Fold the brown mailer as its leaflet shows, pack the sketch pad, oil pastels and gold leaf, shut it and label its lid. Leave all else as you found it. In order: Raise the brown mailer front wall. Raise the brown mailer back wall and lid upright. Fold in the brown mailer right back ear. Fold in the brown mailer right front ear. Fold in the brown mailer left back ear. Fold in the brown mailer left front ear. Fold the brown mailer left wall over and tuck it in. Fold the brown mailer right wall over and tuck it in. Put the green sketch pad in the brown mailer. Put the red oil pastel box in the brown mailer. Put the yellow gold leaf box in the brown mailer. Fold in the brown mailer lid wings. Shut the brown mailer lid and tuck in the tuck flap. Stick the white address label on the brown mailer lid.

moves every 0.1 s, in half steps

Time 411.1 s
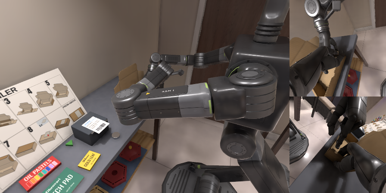C534 R513633464498600493461493408004t515539623i521559626m504558626r487557621l472555609e597588494 L523621443499600504528504404000t549427599i521398625m506460564r491467563l484472580e493573347

L500500500t501500499r499497497l502500496
L501502502t501500499r499497497l502500495
L501502504r500497498
L501502502t501500500r500498499l501500496
L501504502t501500500l501500496
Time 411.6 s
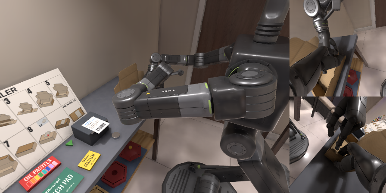C534 R513633464498600493461493408004t515539623i521559626m504558626r487557621l472555609e597588494 L523621444499600504528504404000t550427598i521398625m506460564r490462559l484472575e493574348

L502504499t501500500l500500496
Rt499515494i500489496m500497498 L502506499t501500499l500500496
R500500497 L500506497l500499496
R500502497 L500508497t501500499l501499496
R500504497 L499508496t501499499i500494498l501499496
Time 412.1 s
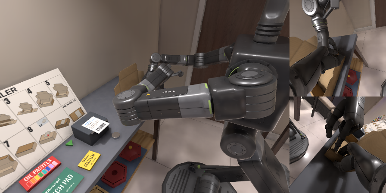C534 R513633464497600493461493408004t516539623i522559626m504558625r487557621l472555609e597588494 L523623445499600504528504404000t552427597i521398625m506460564r490462559l483472568e494575348

L499512496t501499499i500493497l500499496
R500506497 L498514497t501499499i501493497l500498497
L499514498t501500499i501493497l500498497
R499506496t499515494m500498499l500501500 Lt501500499i502493497l500498497
Lt501500499l500498497
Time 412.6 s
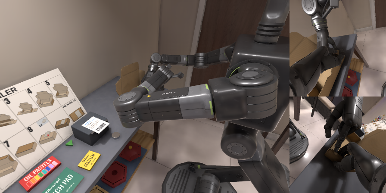C534 R513633464497600494461493408004t516538623i522558625m504558625r487556621l472554608e597588494 L523624444499600506528506404000t554426595i522392623m506460564r490462559l482469563e494576347

Lt501500500i501494498l500498497
Lt501500500l500498497
Lt501500500i500498499l500498497
Ri499492497m500499500r500499500l501500500 Li498505502l500498497
Lt501500499i497508503l500498497
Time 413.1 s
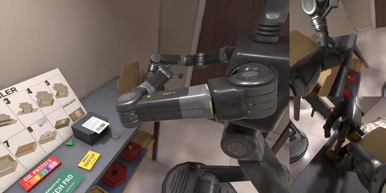C534 R513633464497600493461493408005t515538623i522558625m504558625r487556621l473555609e597588494 L523624444499600506528506404000t555426595i521390622m506460564r490462559l480466558e494576347

R499506496 Li497507502l499498497
Lt501500499i498508502l499498498
L498508497493498497500t501499499i500507502l499497498
Ri499490497r501497499l500501500 L498508494490498497500i502507503
L498506494488500497500t501499500i504507503l500499499
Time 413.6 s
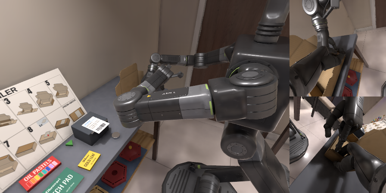C534 R513633464497600493461493408004t515539623i522559625m504558625r488557621l473556609e597588494 L523624444499600505528505404000t556425593i520394624m506460564r490462559l479462555e494576347

L498506494486500498500t500500501i506507503
L501506494486500495500t498501502i506509503
L503506493486500495500t498501502i506508503
L505506494486502495500t498501502i504507503
L507506493486502498500i502507502
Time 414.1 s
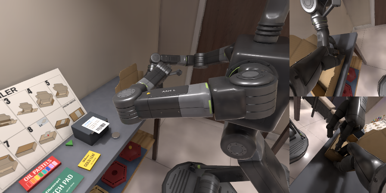C534 R513633464497600493461493408004t515539623i522559626m504558625r488556621l473556609e597588494 L522623444501600500529499404000t555426596i523394624m506460564r490462559l479462554e494574349

L507506493485502496500i499508502
L507506493i498507502
L504508492488502497500t501500499i497503501
Rt500514495 Li498500500
Lt501500499i499499500
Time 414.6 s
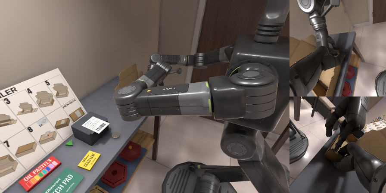C534 R513633464497600493461493408004t516539623i522559626m504559625r488557622l473557609e597588494 L523622443502600494528494404000t555426595i520392623m506460564r490462559l479462554e494572351

Lt501500499i501500500
Li502503501
Lt501500499i503507503
Lt501499499i503511504
Li503509503
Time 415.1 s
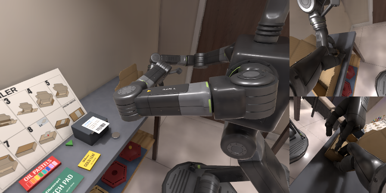C534 R513633464497600493461493408004t516539623i522559626m504559625r488557622l473557609e597588494 L522622443502600494528494404000t556426594i522392623m506460564r490462559l479462554e494572350

Lt501499499i502511504
Lt500501500
L503512493t498501502i501508503
L503514493t498501502i500509503
Lt498500501i499510503
L501516494t499500501i499511504
L501516494i499512504
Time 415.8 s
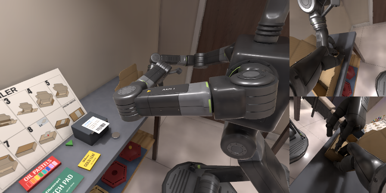C534 R513633464497600493461493408004t516539623i522559626m504559625r488557622l473557609e597588494 L522622443502600495528495404000t554426595i521393624m506460564r490462559l479462554e494572350

Li499513504
hold
Lt501500499i500511503
Li501509503
Rt501514495r500496498 Lt501500499i502506502
Lt501500499i503503501
Rt502522491i498485494m500496498r500495498 Li503501500
R502506499t503526488i498482493m500494498 Lt501500499i503498499
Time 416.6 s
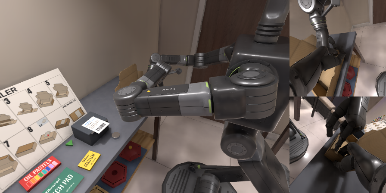C534 R513633464497600493461493408004t516540623i522559626m504558625r487557621l473557609e597588494 L522622443502600495528495404000t556426594i522394624m506460564r490462559l479462554e494572350

Rt503527487i498482492l501499500 Li502496498
R502508499r501494498 Lt501499499i501495498
Rl500499500 Li500495498
Lt500500501i499496498
Lt498501502i498501500
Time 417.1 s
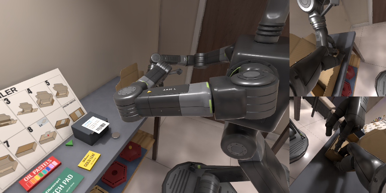C534 R513633464497600493461493408003t515539623i520558625m504558625r487556621l473556609e597588494 L523623443502600495528494404000t557425594i522389622m506460564r490462559l479462554e494573350

Li497505502
Lt498501502
hold
Lt499500500
Rt503522490i500486494m500496498r501495498
R499506498t501509497i500494498m500498499r500498499 Lt501500499
R500502500t500499500i499500500m500501500r500501500l500501500
R502500499t500499500i499501500m500501500r500501500
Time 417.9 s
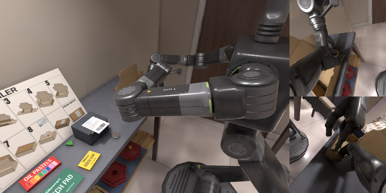C534 R513633464497600493462493408005t515538623i520559625m503558625r487557622l473556609e597588494 L523623443502600495527495404000t555426595i520390623m506460564r490462559l479462554e494572350

R500498500t500499500i500502500m500502500r500502500l500502500 Lt501500499
R500496500t500498500i500502500m500502500r500502500l500503500
R500494500t500494500i500505500m500505500r500506500l500507500 Lt501499499
Rt500488500i500509500m500509500r500509500l500509500
Rt500490501i501507500r500510500l500509500 Lt501499499
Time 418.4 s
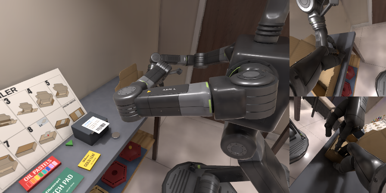C534 R513633464497600493461493408019t515531624i520566625m503565625r487564622l473564609e597588494 L523623443502600495527495404000t556426594i520391623m506460564r490462559l479462554e494572350

Ri501503500r500506500l500508500 Lt501500499
Lt500501500
Rt500499500 Lt498501502
Rm501500500
hold
R498500501 Lt498500501
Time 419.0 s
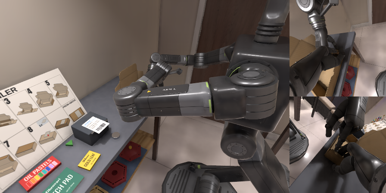C534 R513633464497600493461493408029t515525624i521569625m504569625r487570622l473572609e597588494 L523623443502600495527495404000t555426595i520391623m506460564r490462559l479462554e494572350

Lt499500501
hold
hold
L498510497t501500499
L498504497
L499496498t501500499
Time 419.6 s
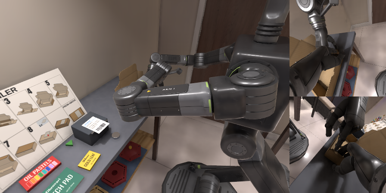C534 R513633464497600493461493408029t515525624i521569625m504569625r487570622l473572609e597588494 L523622443502600494527494404000t555426595i520391623m506460564r490462559l479462554e494572350

L499490498t501500499
L498484497t501500499i499503501
L498480494t501500499i499503501
L500478490500498500500e495482496
L501480487t501499499i499501500
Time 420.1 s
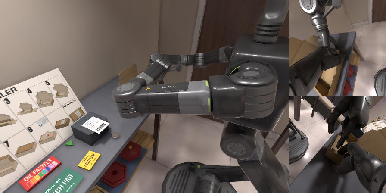C534 R513633464497600493461493408029t515525624i521569625m504569625r487570622l473572609e597588494 L522619442503600492529492405000t556426594i519395624m506460564r490462559l479462554e493570351

L501482484503496500500
L501484484t501499499
L501480484503496500500t500500501
L499480486503498500500t498501502
L501482487503498500500
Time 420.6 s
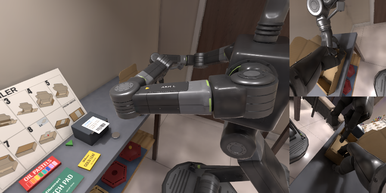C534 R513633464497600493461493408029t515525624i521569625m504569625r487570622l473572609e597588494 L522615439502600494531494405000t556426594i518395624m506460564r490462559l479462554e492568348

L500488490t498501502
hold
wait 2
Lt502502501
L500498497t501517514i499499500m500499501
L500498497501500502500t492543527i498499500m500498505r500500502l500500501
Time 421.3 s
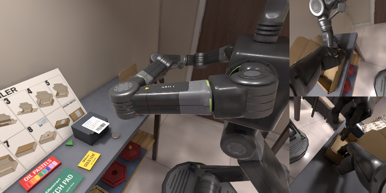C534 R513633464497600493461493408029t515525624i521569625m504569625r487570622l473572609e597588494 L522614439502600494531494405000t556431600i518395624m506460564r490462559l479462554e492567347

Lt475566526i498500500m501498507r500500503
Lt467563513i498500500m501499506r500498506l500499504
Lt475544500m500498505
Lt487522496
Lt491508498r500499502l500499502
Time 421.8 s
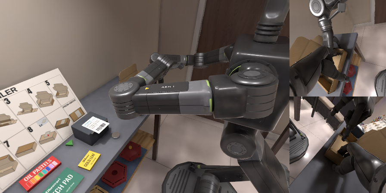C534 R513633464497600493461493408029t515525624i521569625m504569625r487570622l473572609e597588494 L522614439502600495531495405069t522510624i515394624m506457573r490460565l478461558e492567347

hold
L496498488500498500500t496500500
L489496471500494500500
L475494444503488500500t499500500
L461492419504482502500
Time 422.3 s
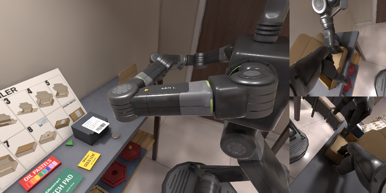C534 R513633465497600493461493408029t515525624i521569625m504569625r487570622l473572609e597588494 L520614434502600495534495406071t516512623i515394624m506457574r490460566l478461560e491567342

R500494497 L453492401504480502500e487494393
R500486497 L453492394504478502500
R502476499 L453494394504478502500
R502466499 L454494395504478502500
R503458498 L450496398503480500500e519486383
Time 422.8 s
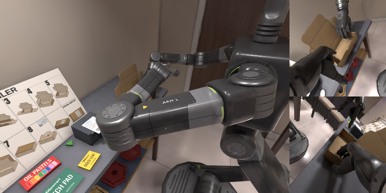C534 R513630464497600493461493408029t515525624i521569625m504569625r487570622l473572609e597587495 L509612411501600500550499414072t515512623i515394624m506457574r490460566l478461560e490567316

R503454498 L446500401500480500500
R504456499 L444502405500480500500
R506458501 L445500407500480500500
R508462504 L445496407500480500500
R511466509498502501500 L441496405498480501500e548470406
